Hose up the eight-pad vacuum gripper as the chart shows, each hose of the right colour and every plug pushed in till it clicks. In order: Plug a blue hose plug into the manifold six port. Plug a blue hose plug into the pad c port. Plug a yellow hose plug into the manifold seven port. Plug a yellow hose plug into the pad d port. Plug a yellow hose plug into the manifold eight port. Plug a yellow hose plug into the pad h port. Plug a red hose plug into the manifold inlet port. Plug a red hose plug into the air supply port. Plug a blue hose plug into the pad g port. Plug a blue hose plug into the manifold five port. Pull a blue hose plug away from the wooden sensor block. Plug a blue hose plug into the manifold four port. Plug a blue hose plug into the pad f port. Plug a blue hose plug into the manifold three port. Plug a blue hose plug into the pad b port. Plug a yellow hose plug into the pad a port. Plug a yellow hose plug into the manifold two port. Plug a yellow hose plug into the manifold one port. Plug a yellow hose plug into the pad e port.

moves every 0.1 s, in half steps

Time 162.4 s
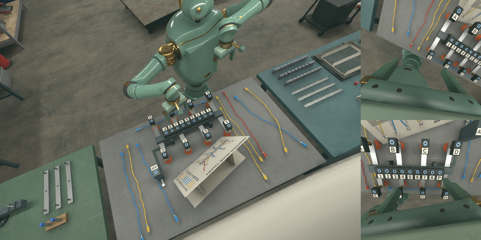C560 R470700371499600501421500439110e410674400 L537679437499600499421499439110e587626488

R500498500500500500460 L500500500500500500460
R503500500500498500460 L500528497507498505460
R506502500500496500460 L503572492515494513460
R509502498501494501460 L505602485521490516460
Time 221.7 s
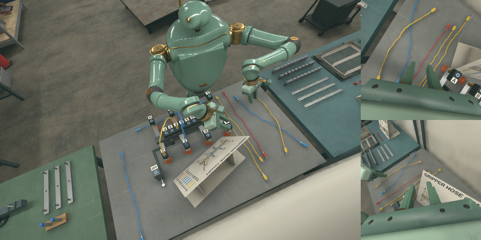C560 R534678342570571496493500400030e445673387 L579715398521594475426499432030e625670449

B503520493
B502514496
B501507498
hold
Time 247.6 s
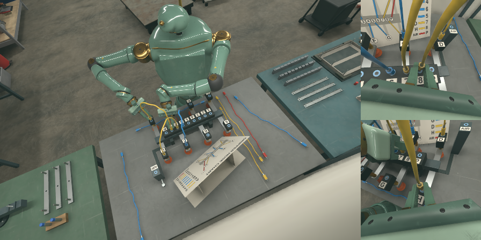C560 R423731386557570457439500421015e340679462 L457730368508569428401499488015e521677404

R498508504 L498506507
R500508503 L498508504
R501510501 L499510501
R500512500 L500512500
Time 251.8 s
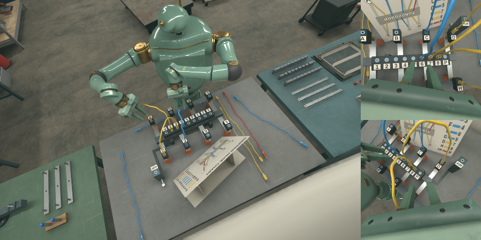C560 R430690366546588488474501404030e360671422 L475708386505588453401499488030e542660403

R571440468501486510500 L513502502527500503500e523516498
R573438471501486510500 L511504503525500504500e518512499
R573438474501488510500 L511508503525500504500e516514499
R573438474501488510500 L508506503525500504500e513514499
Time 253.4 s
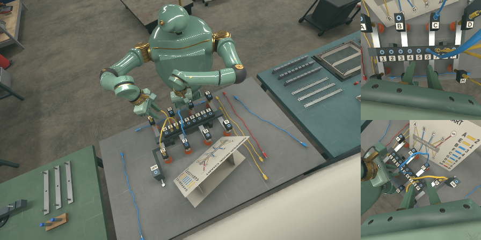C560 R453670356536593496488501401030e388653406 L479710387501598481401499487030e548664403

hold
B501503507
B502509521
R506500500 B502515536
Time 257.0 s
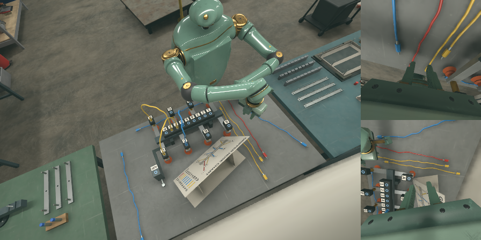C560 R560696362504600503570500429030e491661379 L552752433480592533412498452030e617699460

R510528496491488508500 L509472510530512515500
R512528495491486508500 L508474512532512514500
R512528495491486508500 L509480513533512516500e486494485
R513528496490486507500 L508486515532512514500e485500487
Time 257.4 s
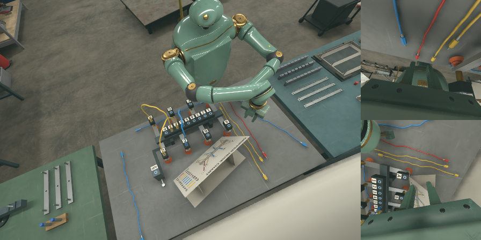C560 R562702360497600497577500437030e496664380 L554747435473578556409498460030e615696457

R511524498491488505500 L505506520525510510500
R507516499493492504500 L499522523517508506500
R503510500494494503500 L496528520508504503500
R501506501 L497524514
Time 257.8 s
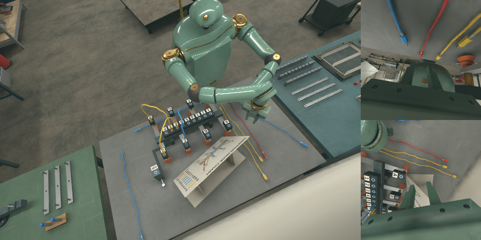C560 R564706360495600492581500441030e498666381 L554751438473571566407498464030e613700456

R501502501 L498514507
hold
L499500501
hold
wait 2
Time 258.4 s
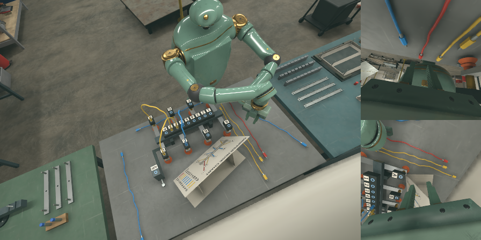C560 R564706360495600492581499441030e498667381 L554753439473571565407498464030e613701457

L491520522
L482540546
L479548554501502499500
L482548549e497546527
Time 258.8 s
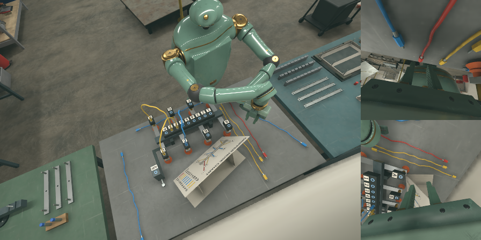C560 R564706360495600492581499441030e498667381 L551759445473571566407499464030e613707460

L486538535
L489526524
L494516514
L497512508
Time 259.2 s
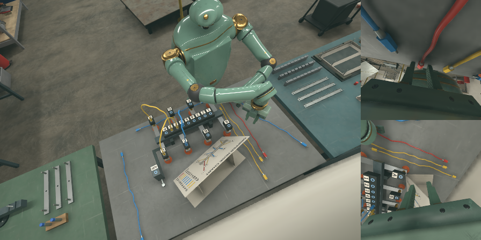C560 R564706360495600492581499441030e498667381 L548766452474570566407499464030e613713464

hold
hold
L499500501500500500470
hold
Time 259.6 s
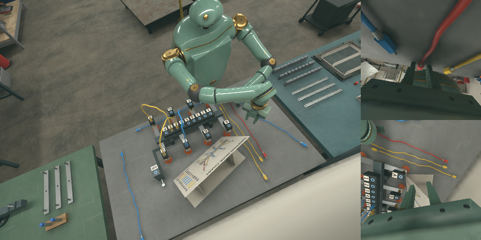C560 R564706360495600492581499441030e498667381 L548767453474570566407499464015e613713464

hold
hold
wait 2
R512520492494484505500 L500494500
R525542483487470509500 L499488501499500501500
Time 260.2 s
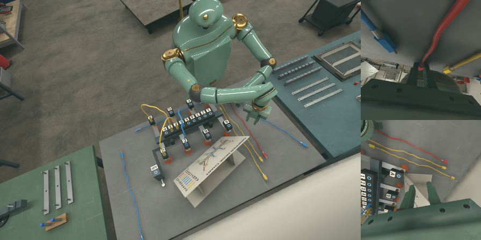C560 R565709359493599489585500448030e500668382 L548766453474570566407499464015e613713464

R531552480484466509500 L500486503
R529550481483466508500 L500486503
R525550483481466506500 L498484504
R526550484480466505500 L498484507
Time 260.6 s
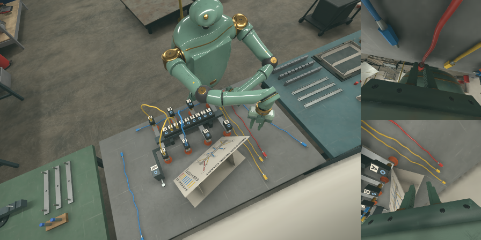C560 R571720354492596475596500471030e506676385 L548763453474571566407498464015e614711464

R527550488480468505500 L498488510
R529548493479468503500 L497490511
R524544497477468502500 L497492514
R518542502476468500500 L495494515
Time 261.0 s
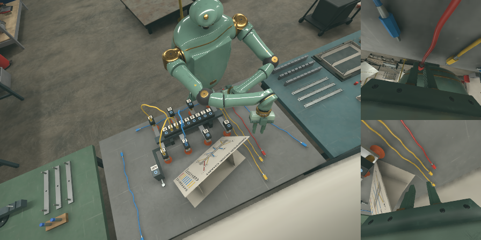C560 R577731353497591459600500494030e508684387 L547761456474571566407498464015e615711464

R514540509475468499500 L495498515
R511540515476470498500 L495500515
R512538519475472496500 L495500515
R513538520475472496500 L494500514
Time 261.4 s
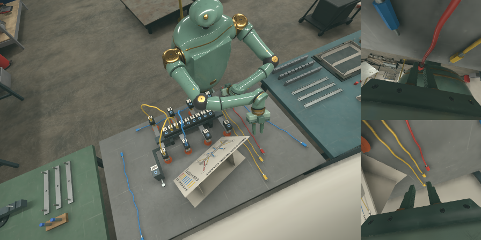C560 R580739355510581443599500517030e503691385 L546761459474571566407498464015e616711465

R513542520476472495500 L494500514
R513548518478472493500 L494500514
R514552506480478493500 L495500513
R513550496487486495500 L498500510
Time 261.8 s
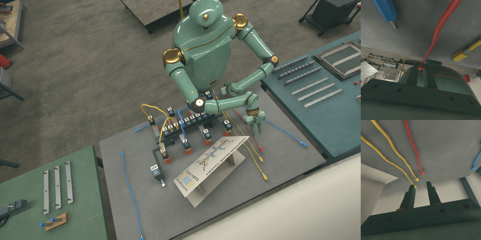C560 R583750357524571434594500534030e499699385 L545762461474571566407498464015e616712466

R509542492 L498500507
R505528490
R502514493 L497500503
hold
